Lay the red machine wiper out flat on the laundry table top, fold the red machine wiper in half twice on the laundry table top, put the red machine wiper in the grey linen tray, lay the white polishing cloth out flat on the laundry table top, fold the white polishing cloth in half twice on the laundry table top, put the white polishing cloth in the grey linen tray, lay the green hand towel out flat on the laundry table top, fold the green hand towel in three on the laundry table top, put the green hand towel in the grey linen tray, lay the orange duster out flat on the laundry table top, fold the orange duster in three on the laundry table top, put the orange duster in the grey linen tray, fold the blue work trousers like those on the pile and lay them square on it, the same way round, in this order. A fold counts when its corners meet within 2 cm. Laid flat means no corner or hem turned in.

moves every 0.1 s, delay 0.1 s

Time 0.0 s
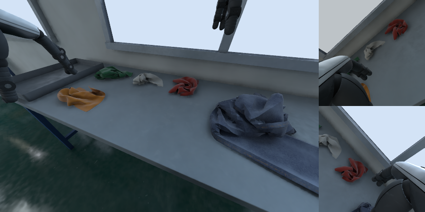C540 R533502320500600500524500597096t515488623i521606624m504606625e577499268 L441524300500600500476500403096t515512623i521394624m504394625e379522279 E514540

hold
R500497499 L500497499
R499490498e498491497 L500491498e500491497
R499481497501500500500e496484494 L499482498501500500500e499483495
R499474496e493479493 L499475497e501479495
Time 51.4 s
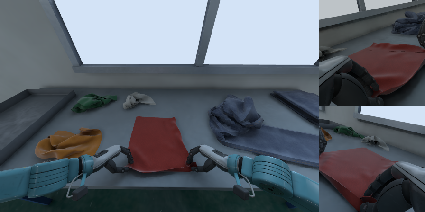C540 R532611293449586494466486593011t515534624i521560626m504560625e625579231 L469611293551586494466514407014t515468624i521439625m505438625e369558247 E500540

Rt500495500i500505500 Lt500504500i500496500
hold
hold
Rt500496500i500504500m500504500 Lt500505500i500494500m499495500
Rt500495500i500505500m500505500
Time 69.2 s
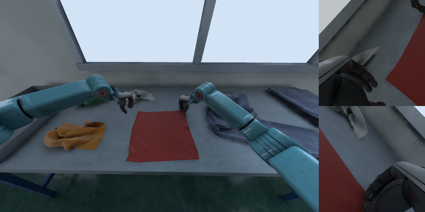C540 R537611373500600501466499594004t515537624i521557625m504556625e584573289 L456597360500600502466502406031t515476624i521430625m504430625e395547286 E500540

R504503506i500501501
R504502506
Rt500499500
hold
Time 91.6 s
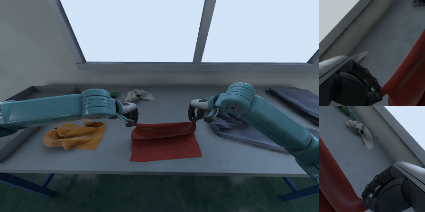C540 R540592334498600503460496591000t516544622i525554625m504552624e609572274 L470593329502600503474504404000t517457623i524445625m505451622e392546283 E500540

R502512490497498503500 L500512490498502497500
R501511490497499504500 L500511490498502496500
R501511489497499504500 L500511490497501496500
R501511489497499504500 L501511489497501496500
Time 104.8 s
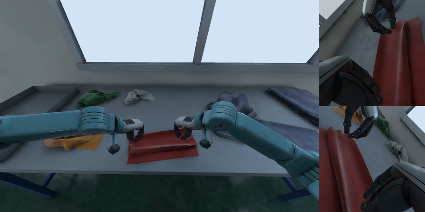C540 R524604321498600501427498568004t516536624i521555626m504555625e605578273 L475604318501600501431502427002t516462624i521446625m504445625e387551279 E500540

R500509500t500504499i500498499m500499499 L499509499i500499500m500499500
R501510501t501507498i500497499m500498499 L498510499
R501510500t501508498i500495498 L499510499
R501508499i500497499 L500509499
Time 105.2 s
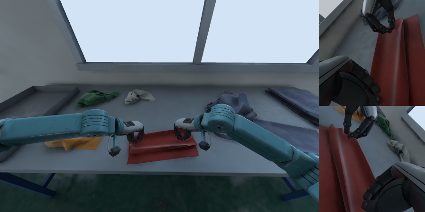C540 R525608321498600501427498568000t516541623i521552624m504553624e605580272 L474608318501600501431502427002t515462624i521445625m504444625e387553278 E500540

R500507499t499497502i500503501m500503501 L501507499
R499507500 L501507499
R499505500t500497501m500502501 L500506499
R500502500
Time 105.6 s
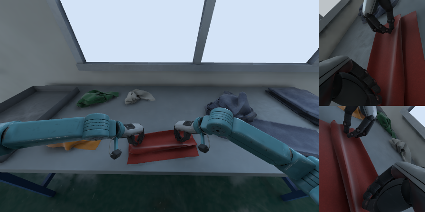C540 R525611321498600501427498568000t515540624i521554625m504555625e605581271 L475611317501600501432502427002t515462624i521445625m504444625e387554278 E500540

hold
hold
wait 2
R500500495 L501500496
R500501491 L502500493
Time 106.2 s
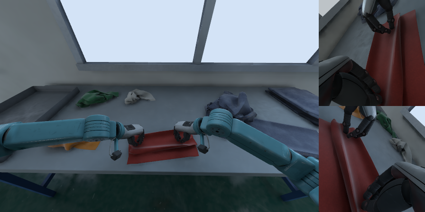C540 R525611321498600501427498568002t515538624i521555625m504555625e605581271 L475611317501600501432502427002t515462624i521445625m504444625e387555278 E500540

R501501490 L502500491
R501501491 L501500491
R501500494 L500501494
hold
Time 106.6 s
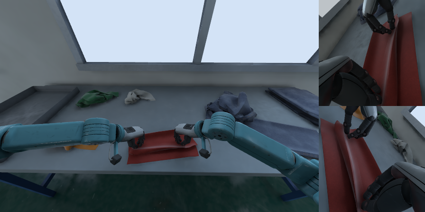C540 R525611317498600501427498568002t515538624i521555625m504555625e606581269 L475611314501600501432502427002t515462624i521445625m504444625e387555278 E500540

R500500500
L500500500
hold
R500500498 L501500497
R501500493 L501500492e499498501
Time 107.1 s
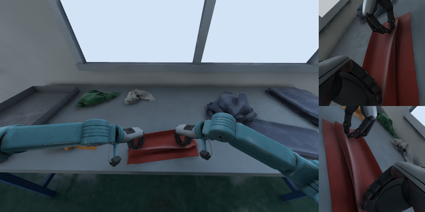C540 R525612317498600501427498568002t515538624i521555625m504555625e607581269 L475612313501600501432502427002t515461624i521445625m504444625e387556277 E500540

R502500490 L501500489
R502500489 L501499488
R501499489e505497495 L501500488
R501500488e505497495 L502500487
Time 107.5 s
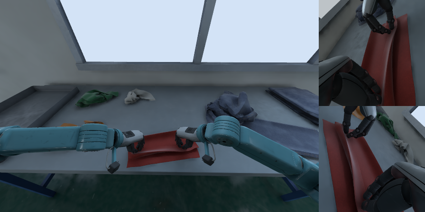C540 R526611312498600501427498568002t515539624i521555625m504555625e608581267 L476611308501600501432502427002t515461624i521445625m504444625e386555277 E500540

R502500489 L501500487
R502500488500500500500 L501501487
R502500489 L501501488
R501500488 L501500488
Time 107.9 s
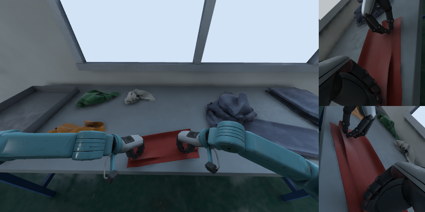C540 R526611307498600502427498568002t515539624i521555625m504555625e611581264 L476611302501600501432502427002t515461624i521445625m504444625e386557276 E500540

R501500488 L502500487
R501500489 L502500487
R501501489 L502501487
R501501488 L502501488
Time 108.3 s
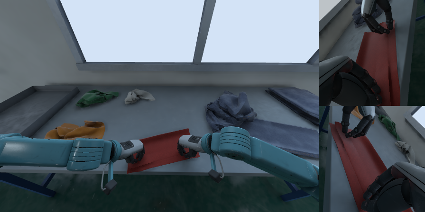C540 R527611302498600501427498568002t515539624i521555625m504555625e612581262 L477611297501600501432502427002t515461624i521445625m504444625e386558276 E500540

R503497490498500501500 L499497491497501498500
R507489496496500504500 L493491495492502493500
R510484500494500506500 L490485500490502489500
R510483501493500506500 L490483502489502488500
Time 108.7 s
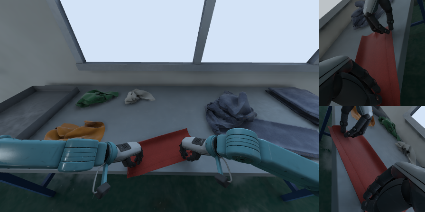C540 R529608300495600498427498569002t515539624i521555625m504555625e614580261 L476609294508600494430501428002t515461624i521445625m504444625e383557273 E500540

R514482507494501505500t500495500i500505500m500505500 L487482506491501491500t500505500i500495500m500495500
R519481516497502503500 L480480514496498496500
R523480522499503501500t500495500i500505500m500505500 L475479519501495500500t500506500i500494500m500495500
R525480525500504500500t500493500i500507500m500506500 L474480520502494502500t500507500i500494500m500494500
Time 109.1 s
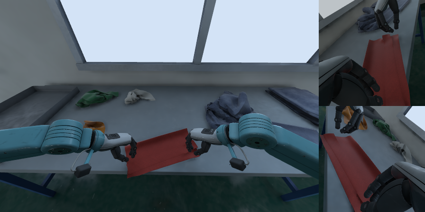C540 R535601304489599491429498570010t515535624i521559625m504559625e620573259 L469601298518597486431502427010t515465624i521441625m504440625e376550264 E500540

R525481526500504500500t500495500i500505500 L474481521502494503500i500495500
R525481526500504500500t500491500i500509500m500508500 L474479522502494503500t501508500i500492500m500492500
R520485520500503500500t500494500i500506500 L479483517502496502500
R510493509 L489491508501498501500
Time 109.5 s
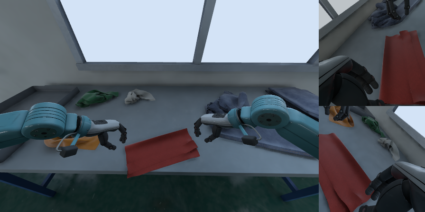C540 R546592315488599492433498574028t515525624i521569625m504568625e623566259 L458592307516598491438502422028t515474624i521432625m504431625e371544257 E500540

R503499502
hold
hold
R486509509502503498500t500502500i500498500m500498500 L512510501502499503500t500498500i500502500m500502500e507500514
R473517517504505496500t501505500m500499500 L524519503504498505500t500497500m500501500
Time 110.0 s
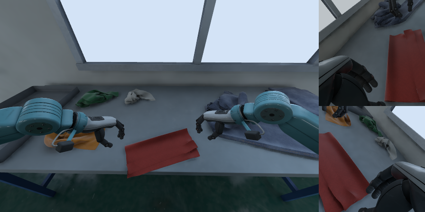C540 R547592316488599492433498574030t515524624i521570625m504570625e623566259 L457591308515598491438502421031t515476624i521430625m504430625e371544257 E500540

R467521521505506495500t500502500m500499500 L530522504505498506500t501488497i499507498m500503499
R468521521505506495500t500504500i500496500m500496500 L530521502506498506500t500497500i500503500m500503500
R468521520505506495500t500504500i500496500 L530520502506497506500t499499501i500502501m500504501
R470520518505505496500i500496500m500496500 L528519503506497505500t499501502i500501501m500503501
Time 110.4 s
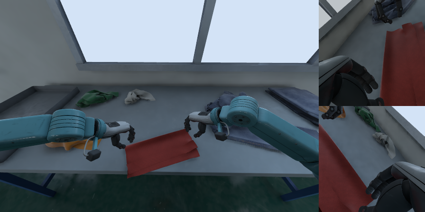C540 R534601325495600499440498580023t515528624i521566625m504566625e609576272 L469601309506600499441502420020t516469623i521435625m504433625e382550274 E500540

R481513511503503498500t500503500m500499500 L518513503t500500501m500501500
R493505504t501509497i500494498m500497499 Lt501493498i500505499m500503499
Rt500501500i500499500m500499500 Lt500499500i500502500m500502500
R500500500501500500500t500505498i500497499m500498499 Lt500496499i500501500m500501500
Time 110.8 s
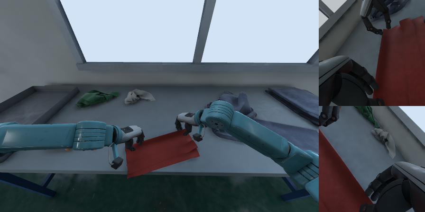C540 R527605329498600502443497582014t516534624i521562625m504564625e604578274 L475605310502600503442504418017t515469624i521437625m504436625e387553278 E500540

R500500500t499496502i500502501m500499501 L500500500t500492498i500504499m500502499
Rt499500500i500499500m500499500 Lt500501500i500499500m500501500
R500502500t499496501i500502501m500500501 L500502500500500501500
R500507500 L499507500i500498501
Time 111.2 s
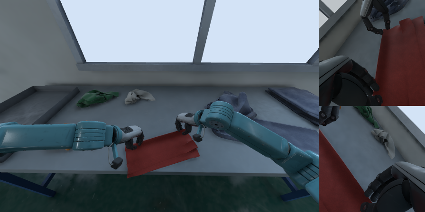C540 R527605329498600503443496582012t515534624i521561625m504562625e604579274 L475605310502600503442504418011t516464623i521439625m504438625e387553278 E500540

R500511499 L499511500
R500511499 L500512500
R500511499 L500512500e500503500
R500511499 L499511501
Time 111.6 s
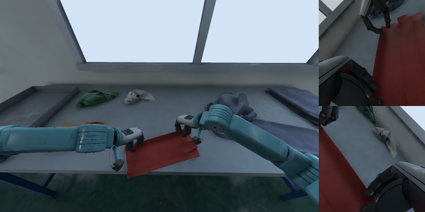C540 R527609329498600503443496582015t515532624i521562625m504562626e604580273 L475609310502600503442503418015t515468624i521438625m504438625e387555278 E500540

R501509501500501500500 L499508505500501500500
R502505506500503500500 L499504512500502500500
R502502509499504500500 L499502518500504500500
R501501511499504500500 L499502520500504500500t499501501
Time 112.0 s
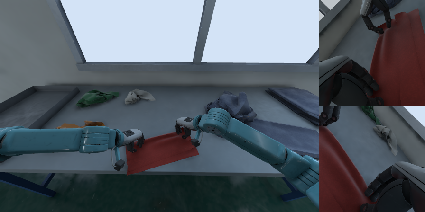C540 R527612330498600503444496583015t515532624i521562625m504562626e603581272 L474612313502600503441503419015t516468624i521438625m504438625e387555278 E500540

R501501511500504500500t501499501 L499502520500504500500
R502501511500505499500 L499502519500504500500m500499501
R502501510500505499500 L499503520500504500500
R502501510500504500500 L499503520500504500500t499501500
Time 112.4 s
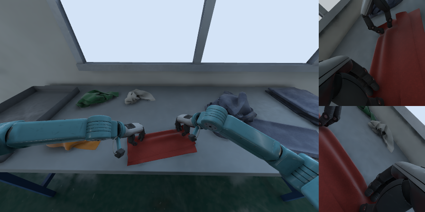C540 R528612334499600503450497587016t516531625i521562625m504562625e601581275 L474612322502600502436503423015t515468625i521438625m504438625e389553280 E500540

R502501511501504500500 L499503520500505500500
R502501512500505500500t499500500 L500502520500505500500m500500499
R502501511500505500500 L500502520500504500500
R502501511500504500500t499500499 L500502520501504500500e506495507
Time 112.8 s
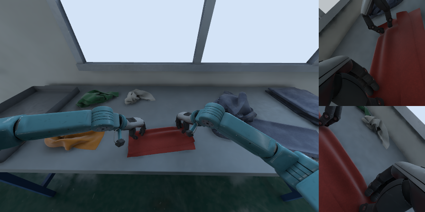C540 R529612338499600503455497589016t516531625i521562625m504562625e599581276 L474612329502600502431503427016t515468624i521438625m504438626e391552282 E500540

R502501511501504500500e498497505 L500502520501504500500
R502500511501504500500e497497505 L500502520500504500500
R501500511500504500500t499500500 L500502519500504500500
R501500511500504500500 L500502519500505500500
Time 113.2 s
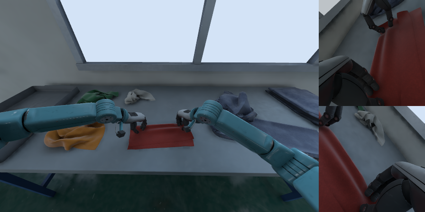C540 R530612343499600503461497592016t515531624i521562625m504562625e597580278 L474612338502600502427503432016t515469624i521438625m504438625e394549285 E500540

R501500511500505500500 L500501519500505500500
R501501511500505500500 L500501519500504500500
R500501511500504500500t500501500 L499501519500504500500
R501501512500504500500 L499502519500504500500
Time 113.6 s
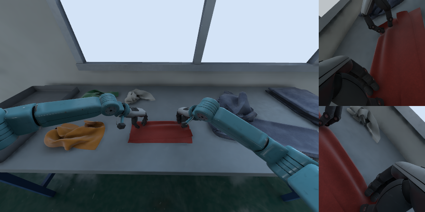C540 R530612347499600503467497594016t515531624i521562625m504562625e595580279 L474611345502600502423503436016t515469624i521438625m504437625e397549287 E500540

R502498508500503500500 L499499514501504500500
R503493503 L498494506
R502488498501501500500 L497489499
R502486497t500499500 L497487497
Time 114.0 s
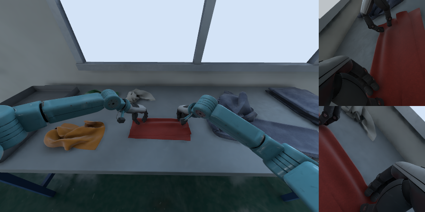C540 R531610350499600503471497596015t515532624i521562625m504562626e594580280 L474611350502600502420503440016t515469624i521438625m504437625e400550289 E500540

R503487495500501500500t501500500i500499500 L498488495500496500500t500499500m500501501
R503489493499502500500 L499489492499490500500e494488497
R503491490499503500500t500502500m500499500 L500490490499486500500t501497500i500502500m500500499
R503491489500503500500t500506499i500496499m500497499 L499491490500484500500t500499500i500501500m500501500
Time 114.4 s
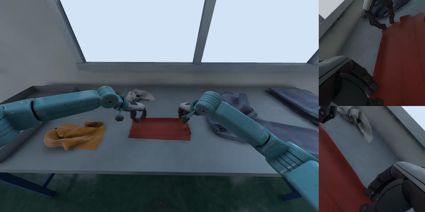C540 R532605347499600503473497596015t515532624i521561625m504562626e596578281 L473605347502600502426502433015t515468624i521438625m504438626e397545287 E500540

R503492489500503500500t500501500i500499500m500499500 L499491490500484500500i500501500m500501500
R504491489499503500500 L499491490499484500500
R504490489499503499500m500500501 L499490490499485500500t500499500i500501500m500501500
R503490490499503499500m500499500 L499491490500485501500m500501500
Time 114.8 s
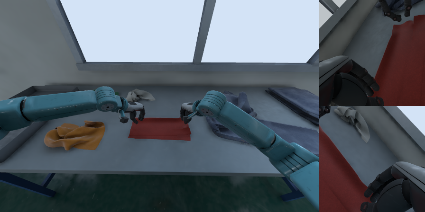C540 R533601343499600503477497597011t515534624i521560625m504561625e598577280 L472601343501600502443502418013t515467624i521439625m504439625e395544286 E500540

R502491490499504500500t500501500i500499500 L499491490500484501500m500501500
R503491490499504500500t500505499i500496499m500498499 L500490490500484500500
R503493492t500501500i500499500m500499500 L500492492500488500500e502494502
R502496496500501500500 L500496496500494500500
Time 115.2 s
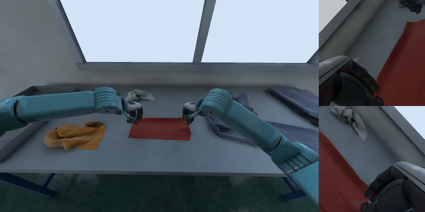C540 R534597339500600502482498598009t515535624i521559625m504559625e598577280 L472598339500600502461502408011t515466624i521440625m504440625e395543286 E500540

Rt500498501m500501500
R500500500i500501500
hold
R499501500 L500502500500499500500
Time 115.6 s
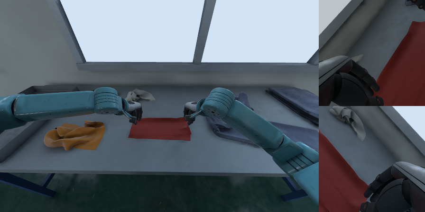C540 R535596338500600502483498599010t515534625i521559625m504560625e599576280 L472596338500600502466502406011t515466624i521440625m504440625e396541287 E500540

R494507502500503500500 L500507501500494500500
R489513505500506500500 L499513502500488500500
R486516506500508500500 L499515503500484500500
R486516505501508500500 L499515503500484500500
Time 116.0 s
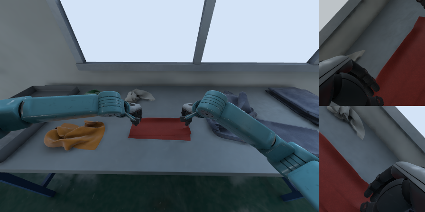C540 R532600339500600502489498599010t515534625i521559625m504560625e596578281 L472600339500600502477502403011t515466624i521440625m504440625e397543288 E500540

R487516505501508500500e485505504 L499515503500484500500
R488515506501507500500 L500514503500485500500
R492509504500504500500 L500509502500491500500
hold
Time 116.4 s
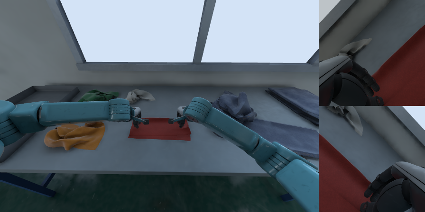C540 R527606341500600502499498600010t515534625i521559625m504560625e589581282 L472606340500600502499502400011t515466624i521440625m504440625e402547290 E500540

hold
hold
R500504501 L500504500
R500508501 L500507500
R499509501 L500510500
